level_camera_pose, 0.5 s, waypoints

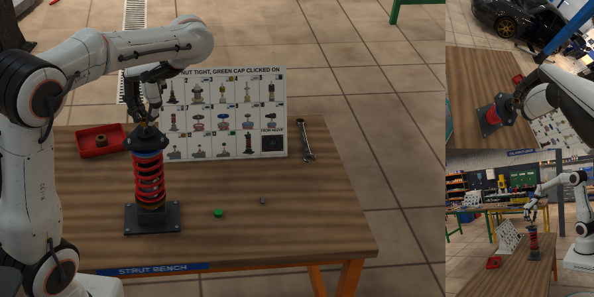R -176 797 1107, -4 100 -2, -72 -1 69, 13, tips 22 48 177, 34 82 178, 9 81 178, -14 61 80, -31 60 73. Base. Camera 1861, 1 63 78, 100 -2 0
R456699527496600498428499569013t500500500i500500500m500500500r500500500l500500500 B500500500

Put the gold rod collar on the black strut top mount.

R456702527497600498428499569000t503519494i498490497m499492496l501500500
